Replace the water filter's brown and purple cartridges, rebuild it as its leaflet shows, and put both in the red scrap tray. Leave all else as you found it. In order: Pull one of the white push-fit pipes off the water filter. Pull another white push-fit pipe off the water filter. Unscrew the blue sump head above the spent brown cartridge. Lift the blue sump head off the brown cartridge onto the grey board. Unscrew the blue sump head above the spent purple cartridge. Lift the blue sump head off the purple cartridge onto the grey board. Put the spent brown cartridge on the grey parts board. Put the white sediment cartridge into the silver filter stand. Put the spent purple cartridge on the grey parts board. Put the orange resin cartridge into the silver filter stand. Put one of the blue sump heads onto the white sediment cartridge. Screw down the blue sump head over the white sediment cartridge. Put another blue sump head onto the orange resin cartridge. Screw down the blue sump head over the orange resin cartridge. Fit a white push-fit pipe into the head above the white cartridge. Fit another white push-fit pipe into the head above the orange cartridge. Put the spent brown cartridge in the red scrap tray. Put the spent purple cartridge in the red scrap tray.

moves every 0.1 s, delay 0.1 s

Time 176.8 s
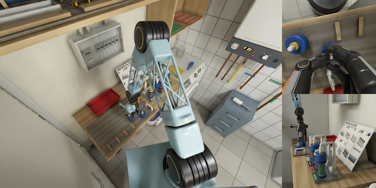C552 R478743383490599495415489448006t500491675i530497674m500520679r470501674e509562370

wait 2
Rt500505498m500489496
Rt500500501m500499500
Rt500499500i500501500m500501500r500501500
Rt500499500
Rt500499499i500502500m500500499r500502500
Rt500498499i500502500m500500499r500502500
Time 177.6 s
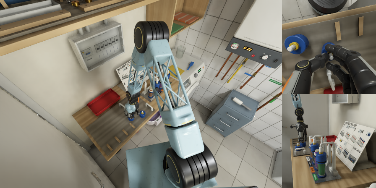C552 R478743383490599495415489448009t500490675i530498674m500522679r470502674e509562371

R500500500t500494500i500506501m500504500r500506501
Rt500488501i500516503m500508500r500513503
Rt500486501i500518503m500509500r500517503
Rt500487500i500519502m500509499r500517502
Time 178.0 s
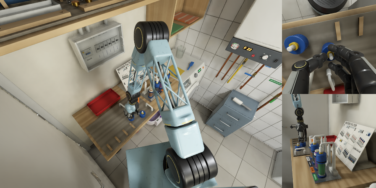C552 R478743383490599495415489448022t500482675i530508676m500528679r470511676e509562371

Rt500488500i500518501m500510499r500516501
Rt500488500i500516501m500510500r500514501
Rt500488500i500514501m500511500r500513501
Rt500491500i500510500r500509500
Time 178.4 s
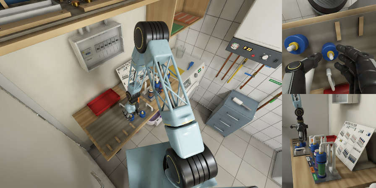C552 R478743383490599495415489448052t500466676i530532678m500541678r470532678e509562371

Ri500506500m500503500
hold
R500494500m500498500
R500483500
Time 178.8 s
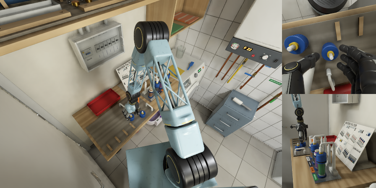C552 R478742383490599495415489448060t500461676i530537678m500544678r470537678e509562370

R502468502500503501500m500497500
R504456504500508500500m500497500
R508452510500517500500m500497500
R511453515500528500500m500497500e513463472
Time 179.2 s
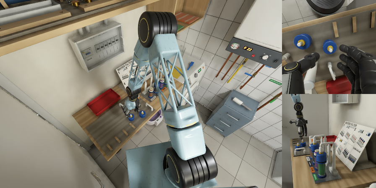C552 R479727385489599497410489458057t500460676i530537678m500541678r470537678e515549362

R515463521499537500500m500497500e507471476
R518476525499544500500e500482482
R520487528499547499500e494491489
R520491529500548499500
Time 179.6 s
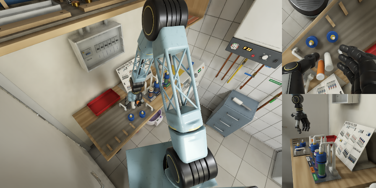C552 R486715395489599502402489515054t500460676i530537678m500538678r470537678e516540355

R520491528500548499500
R520491527500549499500
R520491528500549499500
R519491528500548499500
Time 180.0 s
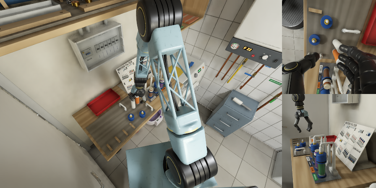C552 R494712405492599507427490568054t500460676i530537678m500538678r470537678e512539352

R519491528500548499500
R520491528500548499500
R519491528500548499500
R519491528500548499500e463516495
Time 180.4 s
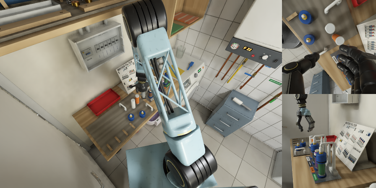C552 R503708418499600509495491599054t500460676i530537678m500538678r470537678e498542349

R519491528500549499500e463519497
R520492528501549499500e466522500
R520492529501549499500e469525503
R520491529500548500500e473528506
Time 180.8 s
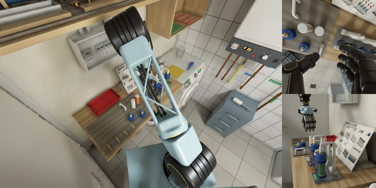C552 R510705428505600508553491584054t500460676i530537678m500538678r470537678e488548348

R520491529500548500500
R520491529501548500500
R520492528501547500500
R519492527500545500500
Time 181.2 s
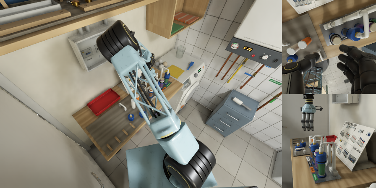C552 R519700441508600502597492525054t500460676i530537678m500538678r470537678e478561353

R517493523500539500500
R512495517501529500500
R508497510501518500500
hold
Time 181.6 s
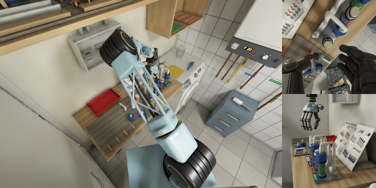C552 R524698448508600498598492481054t500460676i530537678m500538678r470537678e477569358

hold
hold
R500499500
hold
hold
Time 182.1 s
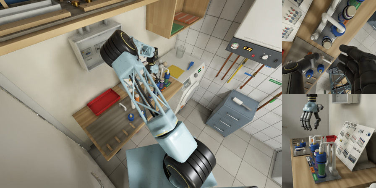C552 R524698448508600499598492480054t500460676i530537678m500538678r470537678e477569358

R499512500e495510503
R499524500e495517507
R498533500e497520510
R499533500
